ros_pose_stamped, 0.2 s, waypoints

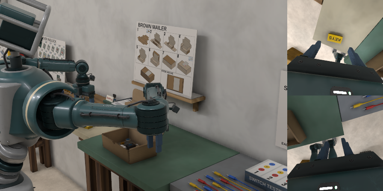R 399 -271 141, 0 0 -100, -6 -100 0, 40. L 493 377 101, 0 0 -100, 23 -97 0, 88. Base. Camera -481 -1338 768, 59 75 -30, 78 -62 -2
right_pose: {position: {x: 0.3988, y: -0.2709, z: 0.1409}, orientation: {x: -1.000, y: 0.028, z: -0.001, w: 0.002}}
right_gripper: {position: 0.0398}
left_pose: {position: {x: 0.4929, y: 0.3774, z: 0.1008}, orientation: {x: 0.993, y: 0.117, z: 0.001, w: 0.002}}
left_gripper: {position: 0.0880}
base: {forward: 0.0000, left: 0.0000, turn_left: 0.000}

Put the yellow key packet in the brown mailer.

right_pose: {position: {x: 0.3989, y: -0.2707, z: 0.1410}, orientation: {x: -1.000, y: 0.028, z: -0.001, w: 0.002}}
left_pose: {position: {x: 0.4929, y: 0.3774, z: 0.0818}, orientation: {x: 0.993, y: 0.117, z: 0.001, w: 0.002}}
base: {forward: -0.0001, left: 0.0000, turn_left: 0.000}
